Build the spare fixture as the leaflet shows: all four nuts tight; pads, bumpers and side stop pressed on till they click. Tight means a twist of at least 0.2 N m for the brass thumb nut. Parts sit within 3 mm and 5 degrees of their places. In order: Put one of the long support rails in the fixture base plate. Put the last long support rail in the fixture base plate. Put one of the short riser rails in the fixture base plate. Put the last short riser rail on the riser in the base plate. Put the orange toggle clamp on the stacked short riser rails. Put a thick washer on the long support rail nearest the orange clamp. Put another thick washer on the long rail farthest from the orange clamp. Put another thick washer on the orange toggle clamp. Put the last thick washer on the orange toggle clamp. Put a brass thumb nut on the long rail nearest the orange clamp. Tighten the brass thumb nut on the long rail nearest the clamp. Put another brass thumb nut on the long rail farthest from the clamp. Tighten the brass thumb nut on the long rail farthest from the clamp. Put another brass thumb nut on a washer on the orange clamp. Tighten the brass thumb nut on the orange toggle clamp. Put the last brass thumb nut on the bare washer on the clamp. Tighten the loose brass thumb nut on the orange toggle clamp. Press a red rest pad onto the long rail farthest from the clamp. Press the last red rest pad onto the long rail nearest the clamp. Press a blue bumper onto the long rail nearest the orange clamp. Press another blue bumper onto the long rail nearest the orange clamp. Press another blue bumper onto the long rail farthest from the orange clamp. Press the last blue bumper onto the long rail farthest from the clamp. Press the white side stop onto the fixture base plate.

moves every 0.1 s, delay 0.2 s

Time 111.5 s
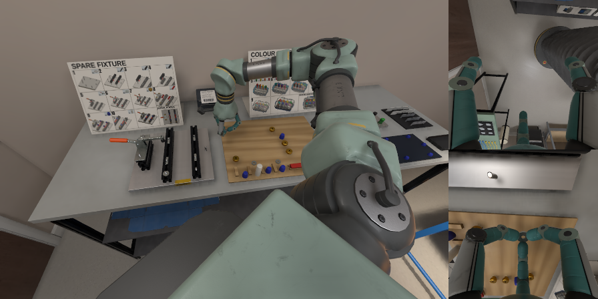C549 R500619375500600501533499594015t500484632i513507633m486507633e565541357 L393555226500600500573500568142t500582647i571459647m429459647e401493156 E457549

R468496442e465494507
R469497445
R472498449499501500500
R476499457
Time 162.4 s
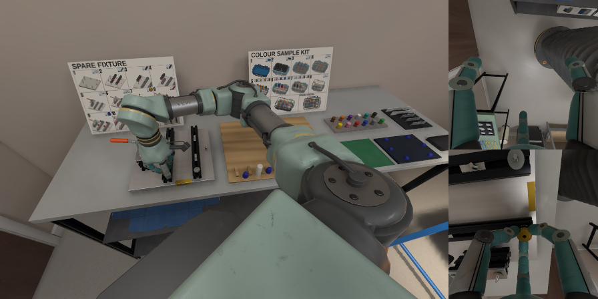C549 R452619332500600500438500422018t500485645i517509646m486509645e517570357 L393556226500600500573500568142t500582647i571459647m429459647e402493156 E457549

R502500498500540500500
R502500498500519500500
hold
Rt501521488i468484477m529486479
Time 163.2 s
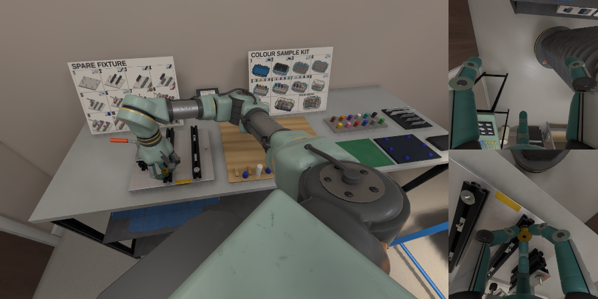C549 R452619332500600500403500477018t500485645i516509646m486509645e517574356 L393556226500600500573500568142t500582647i571459647m429459647e401493156 E457549

Rt500498500i502501500m499501500
Rt500497500i503501500m498501500
Rt500497500i503501500m498502500
R501499499500500500500t500497500i502501500
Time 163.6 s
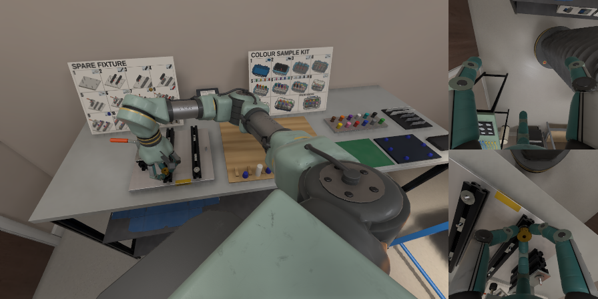C549 R452619332500600500403500477023t500482645i518510646m483510646e517574356 L393556226500600500573500568142t500582647i571459647m429459647e401493156 E457549

Rm499501499
hold
hold
R501498500500496500500m499500500
R501498500500477500500t500498501i500501500m498501501
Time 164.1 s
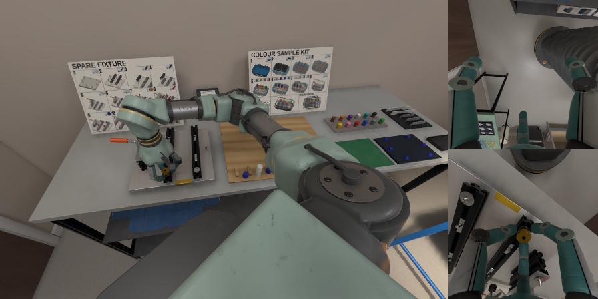C549 R452620331500600500403500476028t500479645i521511646m481511645e516574356 L393556226500600500573500568142t500582647i571459647m429459647e401493156 E457549

R500497500500456500500t500497501i501501500m498501501
R501496500500442500500m498501501
R501496500500437500500
R501497499500436500500t500499500
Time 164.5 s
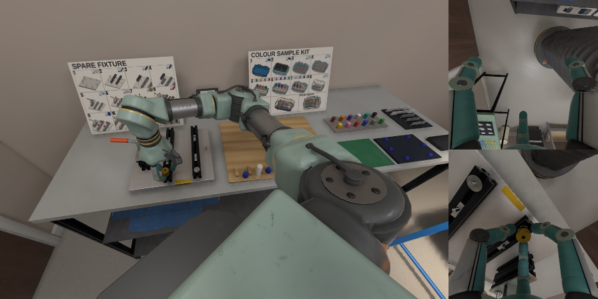C549 R452619332500600500423501437032t500476646i521512646m480512646e516569357 L393556226500600500573500568142t500582647i571459647m429459647e401493156 E457549

R501498499499436500500
R501498499499436500500m499500500
R502499500500436500500
R501499500500436501500
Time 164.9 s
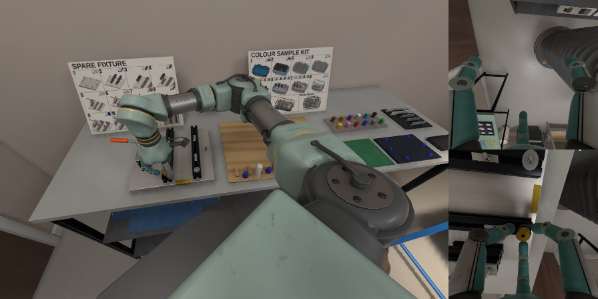C549 R452619331500600500483500402033t500476646i522512646m479512646e517563358 L393556226500600500573500568142t500582647i571459647m429459647e401493156 E457549

R501499500500436500500
R501498500500436500500
R502498499500436500500
R502499499500436500500
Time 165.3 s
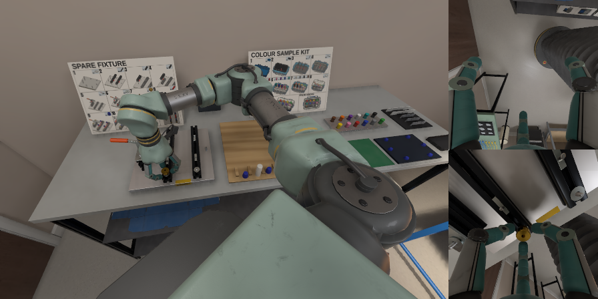C549 R452619331500600500560500420034t500475646i522512646m478512646e517557359 L393556226500600500573500568142t500582647i571459647m429459647e401493156 E457549

R502499500500436500500
R501499500500436500500
R501499500500436500500
R501498499500436500500
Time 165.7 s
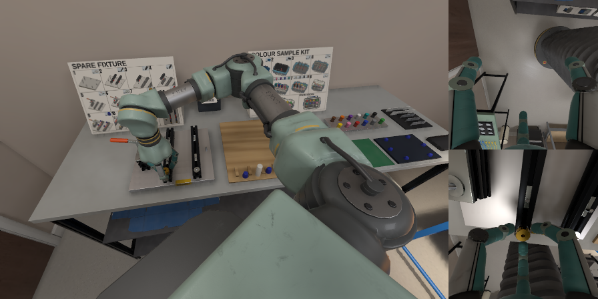C549 R452619331500600500599500488034t500475646i522512646m478512646e516550359 L393556226500600500573500568142t500582647i571459647m429459647e401493156 E457549

R501498500499436500500
R501499500499436500500
R501499500500436500500
R502499500500435500500
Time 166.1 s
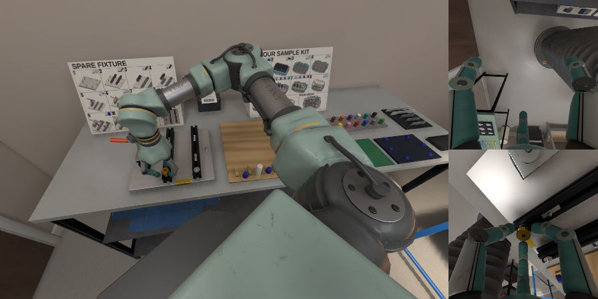C549 R452619331500600500577500564034t500475646i522512646m478512646e515545358 L393556226500600500573500568142t500582647i571459647m429459647e402493156 E457549

R502498500500435500500
R501499500500436500500
R501499499500436500500
R501499499500436500500
